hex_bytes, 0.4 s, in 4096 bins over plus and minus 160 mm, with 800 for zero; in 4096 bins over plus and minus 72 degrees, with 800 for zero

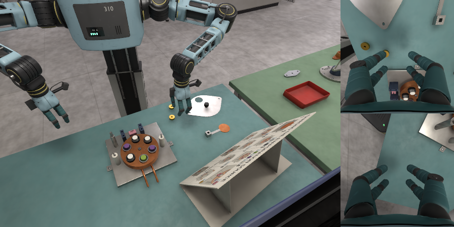R -445 526 487, 0 100 0, 74 0 -67, 38, tips 18 -27 131, 19 27 131, -19 28 131, -19 -27 131. L 26 597 605, -3 100 0, 40 1 -92, 44, tips 18 30 131, 19 -30 131, -19 -30 131, -19 29 131. Base. Camera 1555, -2 72 69, 100 3 0

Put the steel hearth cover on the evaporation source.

800800800800800800A75800800800800800800800800800800800800C776E98F57F280B77799D800800800800800800800800800800800800800800800
